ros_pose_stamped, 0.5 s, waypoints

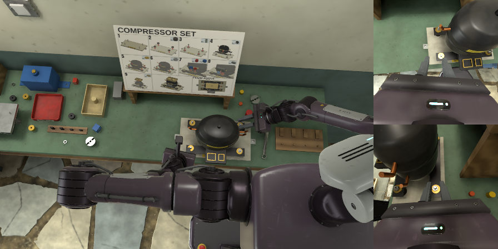R 434 74 61, -4 75 -66, 100 6 1, 21. L 292 305 129, 56 -10 -82, -17 -98 0, 32. Base. Camera -15 275 1339, 32 2 -95, 5 -100 0
right_pose: {position: {x: 0.4336, y: 0.0736, z: 0.0605}, orientation: {x: -0.624, y: -0.666, z: -0.283, w: 0.297}}
right_gripper: {position: 0.0207}
left_pose: {position: {x: 0.2922, y: 0.3053, z: 0.1295}, orientation: {x: 0.950, y: -0.082, z: 0.298, w: 0.028}}
left_gripper: {position: 0.0323}
base: {forward: 0.0000, left: 0.0000, turn_left: 0.000}

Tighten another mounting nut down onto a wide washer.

right_pose: {position: {x: 0.4341, y: 0.0739, z: 0.0599}, orientation: {x: -0.487, y: -0.772, z: -0.219, w: 0.344}}
left_pose: {position: {x: 0.2919, y: 0.3054, z: 0.1295}, orientation: {x: 0.951, y: -0.082, z: 0.298, w: 0.028}}
base: {forward: -0.0001, left: 0.0001, turn_left: 0.000}
